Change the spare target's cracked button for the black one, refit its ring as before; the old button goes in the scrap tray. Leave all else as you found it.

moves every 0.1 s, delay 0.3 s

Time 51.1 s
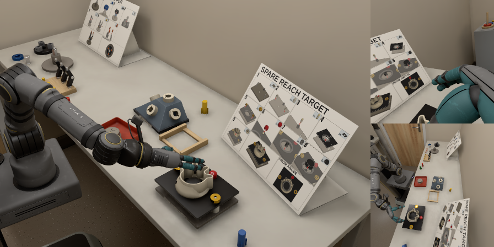C535 R501670452549552570582502442080t512490603i518589604m503590606e393626473

hold
hold
hold
hold
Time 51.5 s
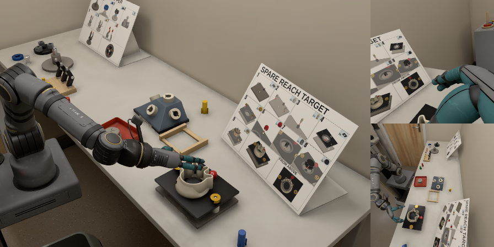C535 R501670452549552570582502442080t512490603i518589604m503590606e393626473

hold
hold
hold
hold
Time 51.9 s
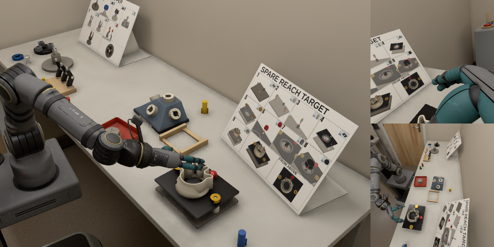C535 R501670452549552570582502442080t512490603i518589604m503590606e393626473

done
